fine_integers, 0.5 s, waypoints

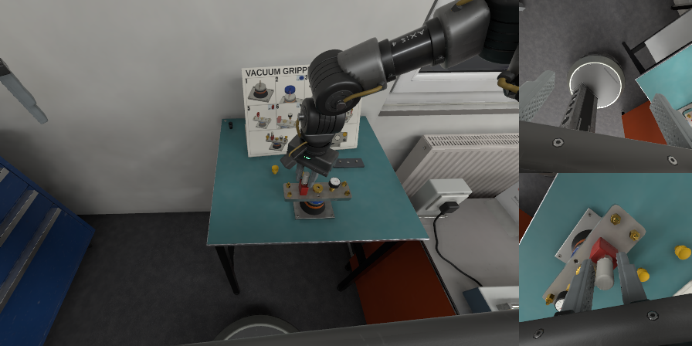R 486 -162 135, 0 0 -100, 66 75 0, 26. L 391 340 420, 0 0 -100, 61 -79 0, 110. Base. Camera 126 -7 622, 63 -5 -78, -9 -100 0
48628,-16218,13530,-11092,-29368,5,2634,39110,33982,42047,29721,10073,35,11000,0,0,0

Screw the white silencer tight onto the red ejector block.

48612,-16216,13522,-11157,-29345,10,2047,39094,34028,42015,29706,10053,-25,11000,0,0,6
